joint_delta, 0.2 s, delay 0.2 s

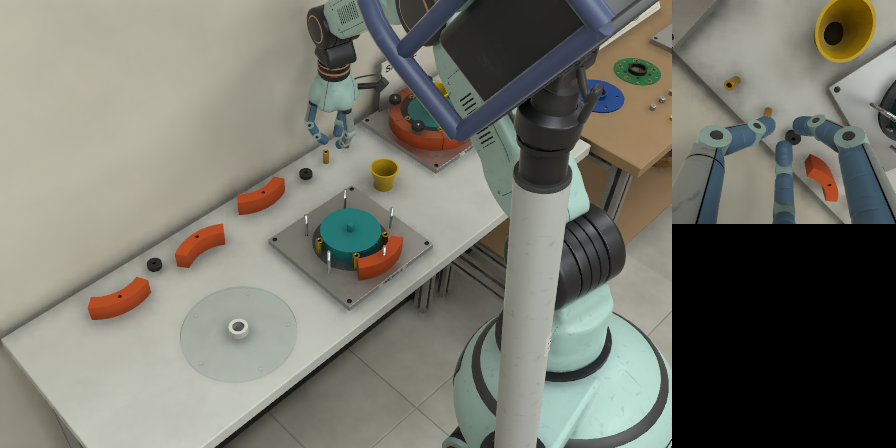R joints 21 38 85 3 50 -128, 521 -203 927, -1 0 -100, -26 97 0, 20, tips 0 -18 147, 16 9 147, -15 9 147. Torso joints 288. Base. Camera -211 755 1932, 42 -55 -72, -79 -61 1

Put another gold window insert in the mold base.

R501552435500509463501t500500500i500500500m500500500 B500500500
